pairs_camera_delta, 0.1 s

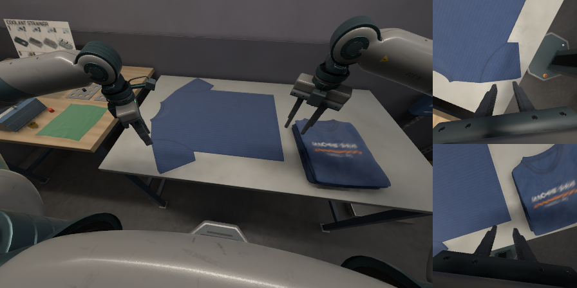R 279 -60 506, 0 59 81, 83 45 -33, 45. L -254 -27 530, 0 58 81, 44 73 -53, 44. Base. Camera 573, 0 -59 -81

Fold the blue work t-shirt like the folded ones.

R: position x=+2 y=+15 z=+20 rotation rx=-0.1 ry=+5.5 rz=+7.5 grip=+1 | L: position x=+7 y=+21 z=+8 rotation rx=+0.0 ry=+3.0 rz=+4.1 grip=-3 | base forward=+0 left=+0 turn_left=+0.0
